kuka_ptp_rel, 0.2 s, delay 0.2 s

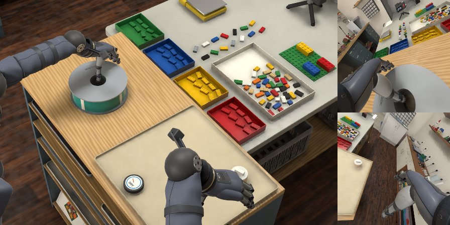R joints 102 13 -74 83 -115 96 -115, 596 5 1167, 0 0 -100, 100 0 0, 96, tips 15 -12 123, 21 106 124, 4 106 125, -13 107 122, -28 104 102. L joints 51 82 -56 56 83 -43 16, 496 758 928, 9 -3 -100, -77 -63 -5, 91, tips 15 6 125, 21 -100 126, 4 -100 125, -12 -100 122, -27 -98 105. Torso joints 681. Camera 250 -602 2218, 22 63 -74, 95 -30 3

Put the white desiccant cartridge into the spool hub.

R: PTP_REL {A1 0.00, A2 0.06, A3 0.02, A4 0.09, A5 0.02, A6 0.02, A7 0.02}
L: PTP_REL {A1 1.16, A2 0.45, A3 0.75, A4 0.66, A5 -0.86, A6 -1.81, A7 0.18}
L: GRIP(91.1)
